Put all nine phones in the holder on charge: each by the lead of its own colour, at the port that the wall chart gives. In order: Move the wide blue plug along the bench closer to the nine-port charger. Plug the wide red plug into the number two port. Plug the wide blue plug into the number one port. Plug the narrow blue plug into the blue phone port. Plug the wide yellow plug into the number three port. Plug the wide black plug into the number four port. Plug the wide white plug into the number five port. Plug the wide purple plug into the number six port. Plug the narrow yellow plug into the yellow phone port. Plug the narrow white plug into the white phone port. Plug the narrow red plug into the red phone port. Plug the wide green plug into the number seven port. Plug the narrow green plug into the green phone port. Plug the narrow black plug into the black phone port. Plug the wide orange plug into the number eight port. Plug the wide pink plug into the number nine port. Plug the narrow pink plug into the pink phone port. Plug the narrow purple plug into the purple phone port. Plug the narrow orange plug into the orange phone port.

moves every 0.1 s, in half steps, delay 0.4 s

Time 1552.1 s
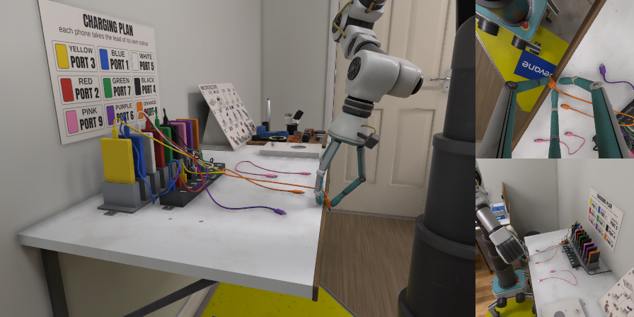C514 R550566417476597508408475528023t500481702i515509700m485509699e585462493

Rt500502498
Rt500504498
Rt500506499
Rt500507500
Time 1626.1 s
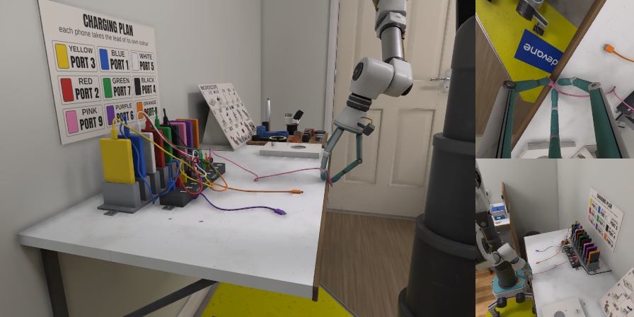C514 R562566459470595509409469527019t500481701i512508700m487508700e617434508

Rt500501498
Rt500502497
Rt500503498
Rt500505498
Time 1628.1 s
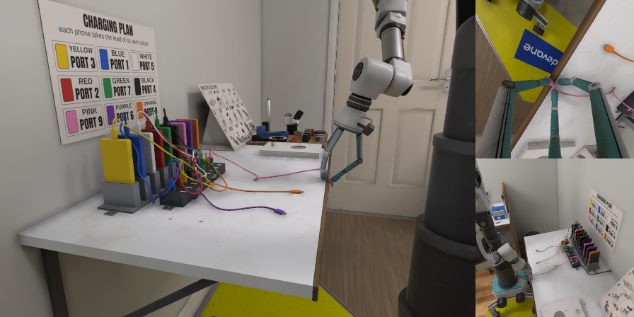C514 R562566459470595509409469527019t500482699i512508700m487508700e617434508

Rt500503497
Rt500500498
Rt500500498
Rt500503497
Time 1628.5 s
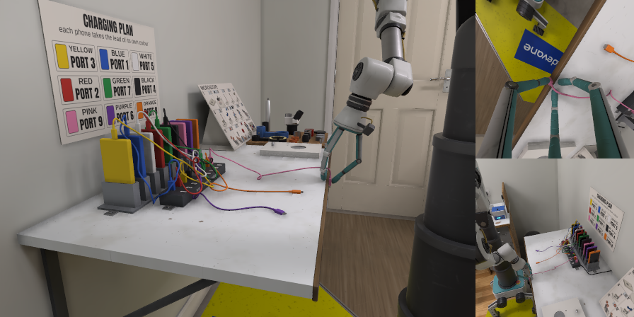C514 R562566459470595509409469527019t500481702i512508700m487508700e617434508

Rt500505497
Rt500507499
Rt500505501
Rt500504502
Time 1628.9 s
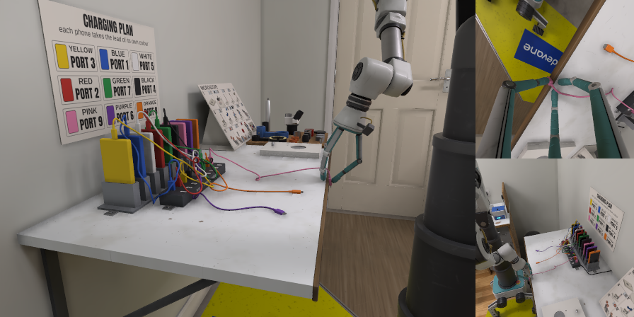C514 R562566459470595509409468527020t500480699i512508700m487508700e617434508

Rt500504502
hold
Rt500506499
Rt500506497
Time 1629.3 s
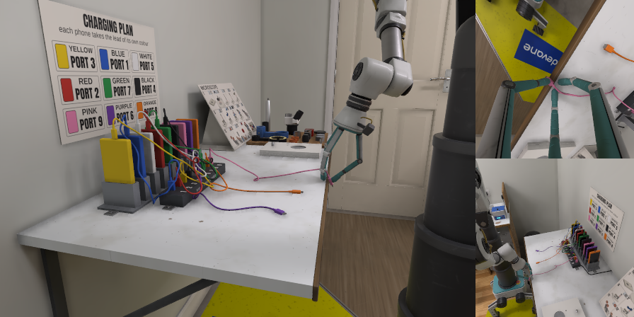C514 R562566459470595509409469527019t500481700i512508700m487508700e617434508

Rt500503497
Rt500501498
Rt500502497
Rt500504498
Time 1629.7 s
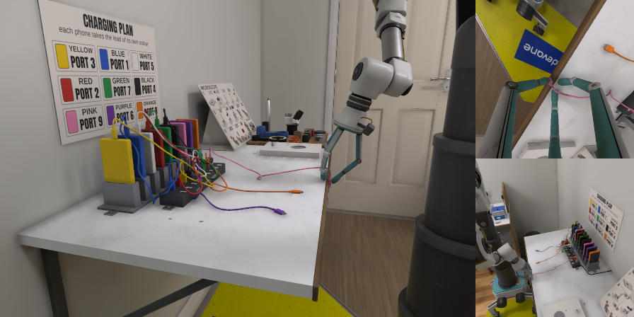C514 R562566459470595509409469527019t500481702i512508700m487508700e617434508

Rt500505498
Rt500506500
Rt500505501i494496500m506496500
Rt500504502
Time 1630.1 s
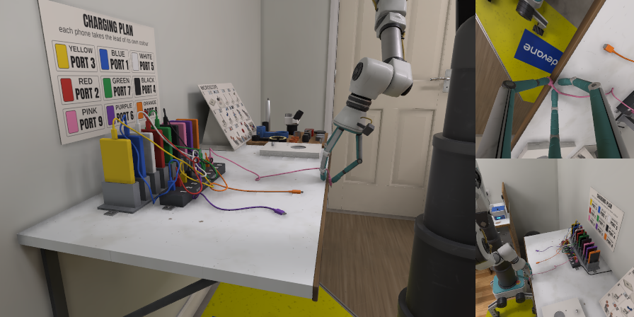C514 R562566459470595509409468527020t500481698i512508700m487508700e617434508

Rt500504502i495496500m507496500
Rt500507500
Rt500510498
Rt500510497i499500500
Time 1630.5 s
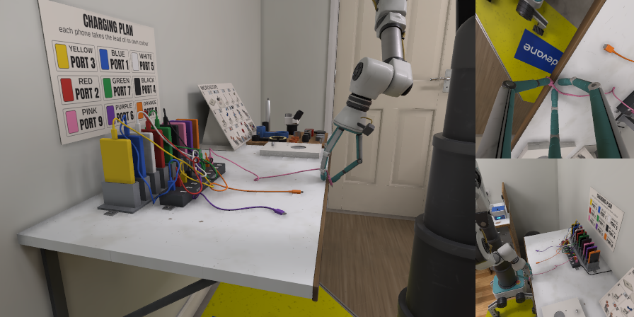C514 R562566459470595509409469527014t500482700i509506700m490506700e617434508

Rt500508497
Rt500506497
Rt500505497
hold
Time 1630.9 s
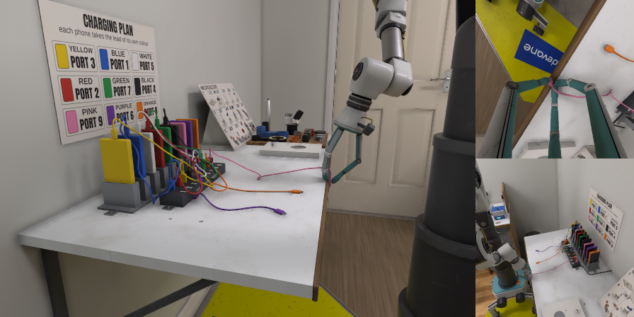C514 R562566459470595509409469527008t500482702i506503700m494503700e617434508

Rt500507497
Rt500509497
Rt500510497
Rt500510499
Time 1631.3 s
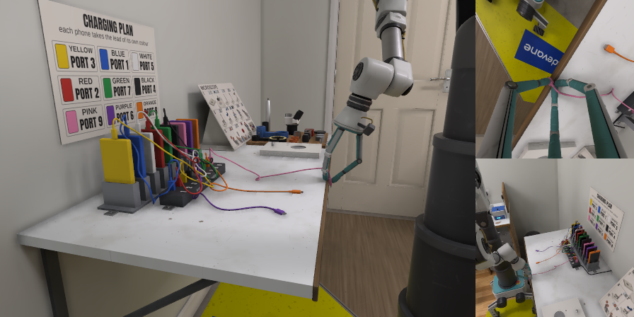C514 R562566459470595509409469527007t500483700i506503700m494503700e617434508

Rt500508499
R496504502500500503500t500507500m501500499
R496504502502500507500
R499506502
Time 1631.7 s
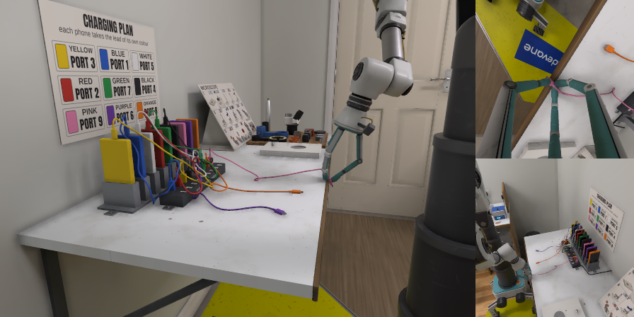C514 R562566459470595509409469527007t500484699i506503700m494503700e617434508

R497504500502500507500t500509497
hold
Rt500507497i499499499
Rt500507497m500499500
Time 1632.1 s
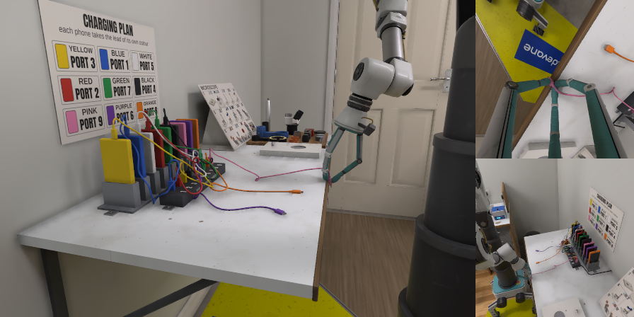C514 R563566459468594510410467527007t500483701i506503700m494503699e618435508

Rt500507497i498498499
R496502502t500501500i499500500
Rt500508498i492495497m509495497
hold
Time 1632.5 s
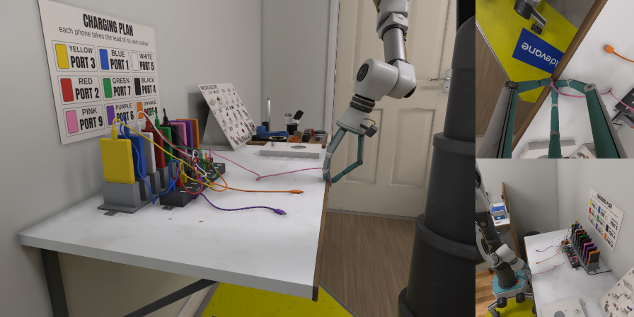C514 R563566459467594510410466527007t500484700i506503699m494503699e618435508

Rm508496497
R500502500
R507502498e494500501
R510502497
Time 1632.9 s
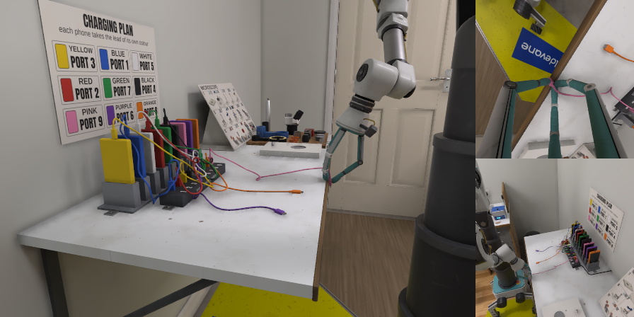C514 R562566459467594510410466527005t500483700i505502699m495502699e618435508

hold
Ri492496496m508496496
Rt500509497i489495495m510494495
Rt500511497i488494495m512494495
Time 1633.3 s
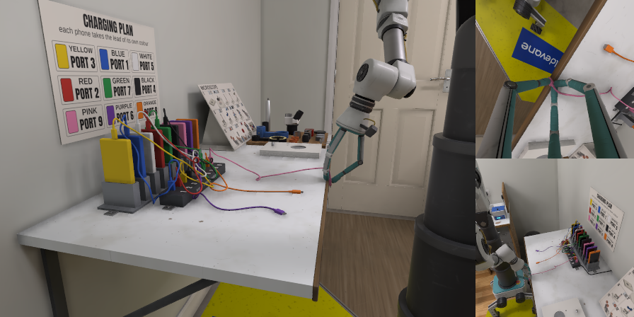C514 R563566459467594510410465527004t500484699i505502699m496502699e617435508

Rt500511496i487493494m513493494
Rt500512496i486492494m514492494
Rt500513496i484491493m516491493
R503500500t500514495i483490492m517490492
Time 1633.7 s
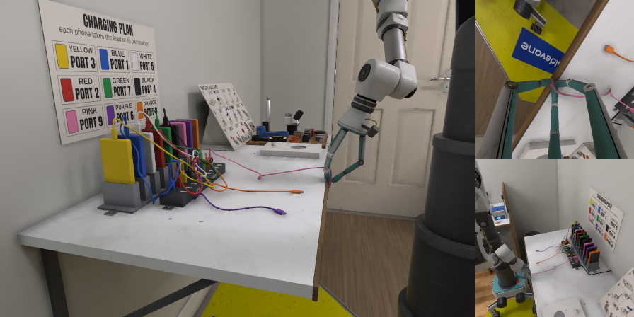C514 R563566459467594510410465527003t500485699i504502699m496502699e617435508

R504498498t500515495i482490491m518490491
R504492498t500516494i481489490m519489490
R504484498t500517494i479488490m521488490
R500474500t500518493i478488489m522487489
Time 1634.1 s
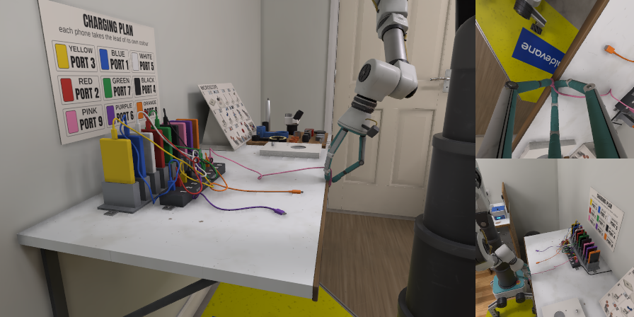C514 R563566459467594510410465527002t500486699i504502699m496502699e618435508

R494460501i477487488m523487488
R492460501t500519492i476486487m524486487
Rt500520492i474485486m526485486
Rt500521492i473485486m527484486
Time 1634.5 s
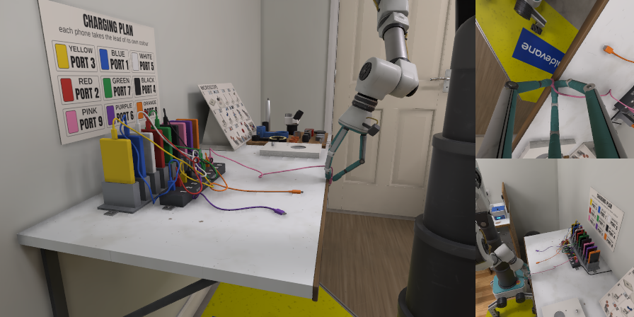C514 R564564459467594510410465527002t500487699i504502698m496502698e619433508

Rt500522491i472484484m528484484
Rt500523491i471483484m529483484
Rt500524491i470482483m530482483
R488490503500494500500t500525490i468482482m531482482
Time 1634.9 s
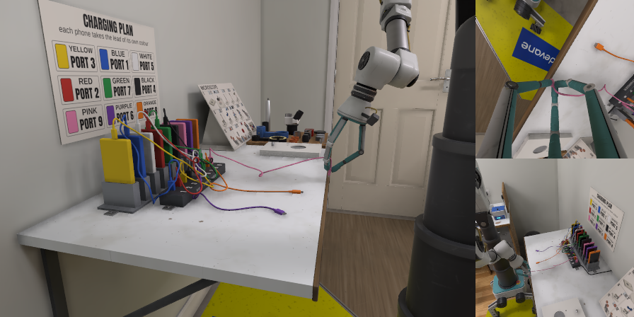C514 R563558459467594510410465527001t500488698i504502698m496502698e621429508

R462472507501484498500t500526489i467481481m533481481
R436452512502476497500t500527489i466480480m534480480
R425444514501470496500t500528488i465480479m535480479
R418442513501466496500t500529487i464479477m536479477
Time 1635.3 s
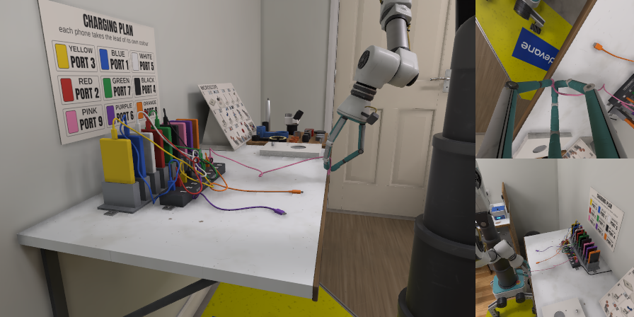C514 R561557459467594510410465525001t500488698i504502698m497502698e621429509

R412440514501460496500t500530487i463479477m537478477
R408438513502456494500t500531486i462478475m538478475
R405438514502454494500i461477474m539477474
R404440511502452494500t500532485i460477473m540476473
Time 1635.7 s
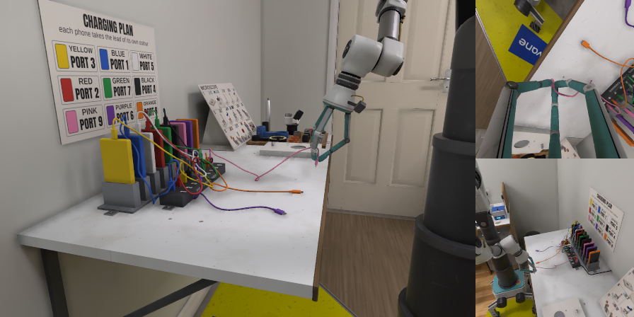C514 R550549461468594505406467511000t500488698i503502698m497502698e622424509

R406442509502452494500t500533484i459476472m541476472e451488508
R406442509502452494500t500534484i458475471m542475471
R404442511503452492500t500535483i457475470m543475470
R402442511503452492500t500536483i456474469m544474469
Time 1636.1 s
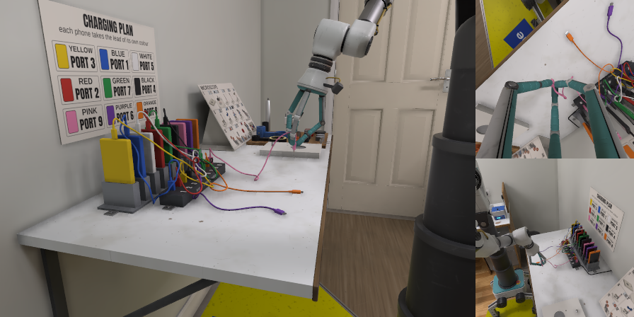C514 R534538463470596498406470486000t500488698i503502698m497502698e619421510

R398444513503452492500i455474468m545474468
R395446514502452494500
R394452515502454494500
R394456515502458494500e394482491
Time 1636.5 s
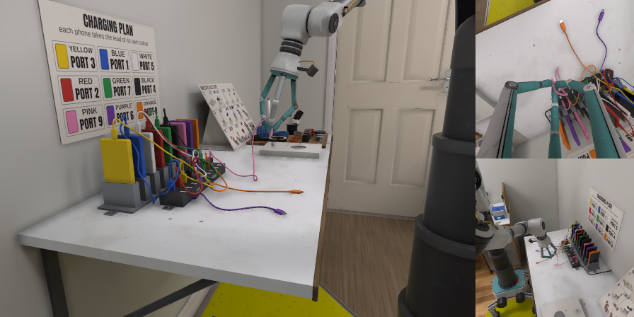C514 R517529465476597491412474459000t500489697i503502698m497502698e608419512

R394462518502460494500e389484485
R392464521502462494500e388482479
R392466521501464496500e386484472
R392468521501466496500e388490466
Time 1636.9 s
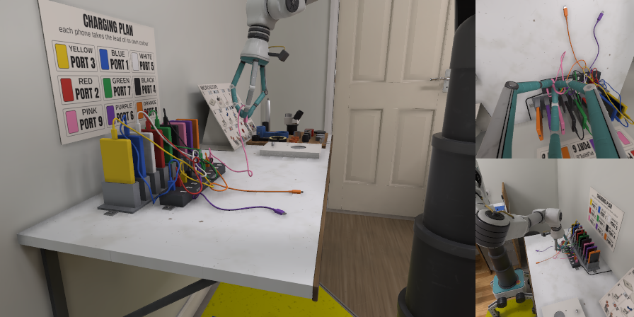C514 R497519468483598486428478434000t500489697i503502698m497502698e593417511

R392474521502468497500e384496458
R397482521502472497500e392500454
R404490518501478498500e397504451
R414498515501484498500e404510448
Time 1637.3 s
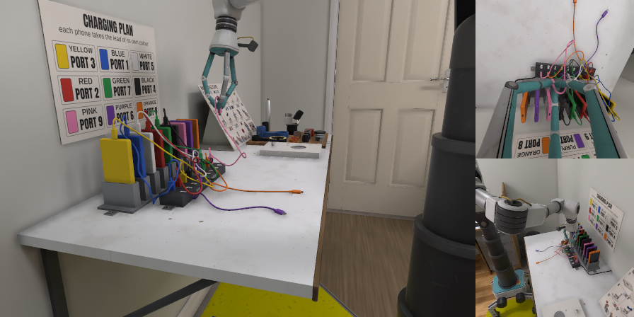C514 R480514471489598483441480422000t500489697i503502698m497502698e574414507

R418506513503488500500e409514445
R425516514503492500500e416520442
R432522514502494501500e423524443
R452530511500496500500e437526448
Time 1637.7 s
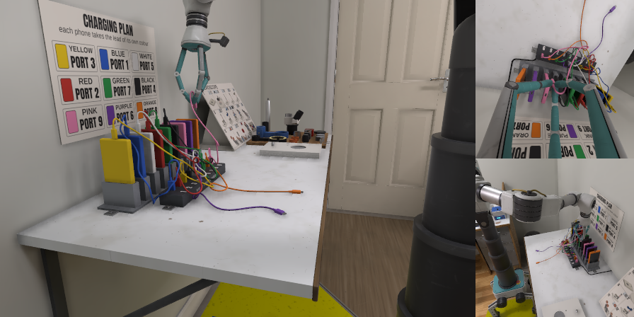C514 R461512475494598482454481413000t500489697i503502698m497502698e557415500

R475536506
R493532502502498501500
R502522501
hold
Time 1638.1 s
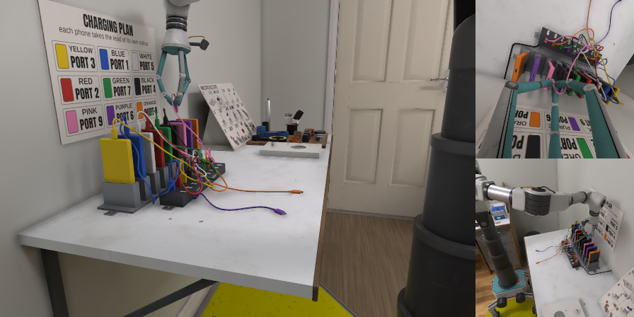C514 R450516477495598482457482411000t500489697i503502698m497502698e545418491

hold
hold
hold
hold
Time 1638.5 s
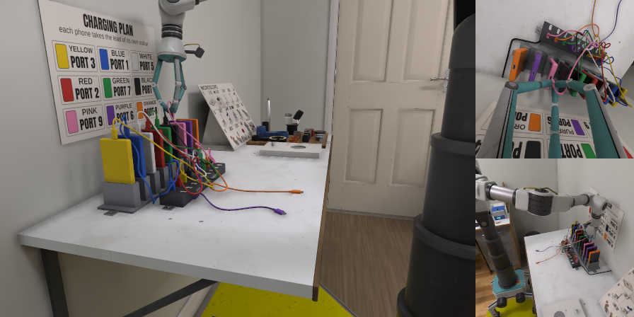C514 R449519477495598483458482411000t500489697i503502698m497502698e543420489

hold
R504498501
hold
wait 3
R504506501
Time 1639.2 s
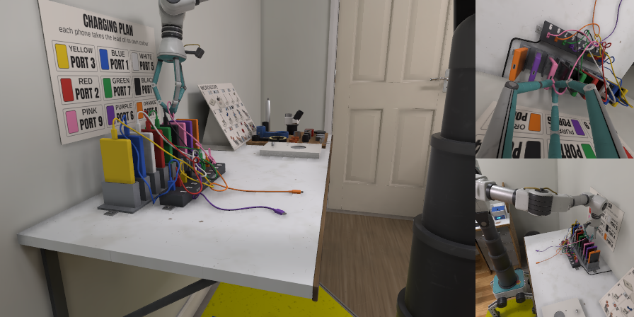C514 R449519477495598483458482411000t500489697i503502698m497502698e543420490

R504510501
R504514501
R503514502
R503516502
R504516501
hold
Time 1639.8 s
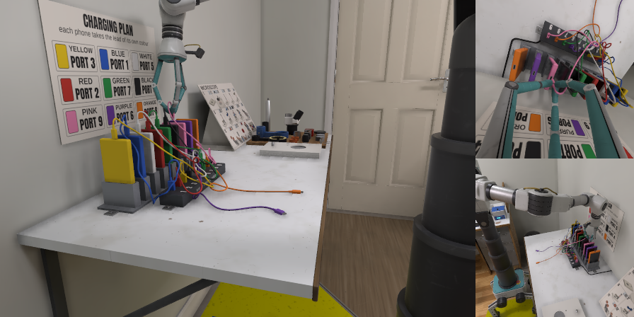C514 R450520477495598483458482411000t500489697i503502698m497502698e543421489

hold
hold
R503504502
R504498501
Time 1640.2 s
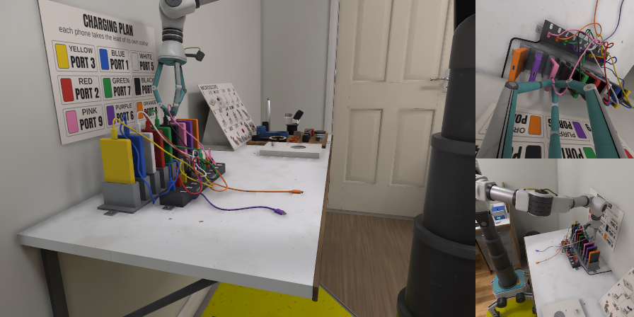C514 R449521477495598483458482411000t500489697i503503698m497503698e543422489

R506496502
hold
R508502503
R506506502
